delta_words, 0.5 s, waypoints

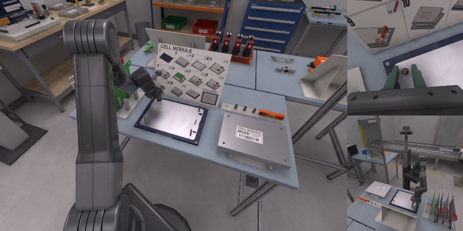R -93 635 716, 24 90 36, 82 0 -57, 28. Base. Head -50 48. Camera 667, 0 74 67, 100 0 0

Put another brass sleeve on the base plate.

R right 51 up 67 near 6 cw 3 B500500500 E500500
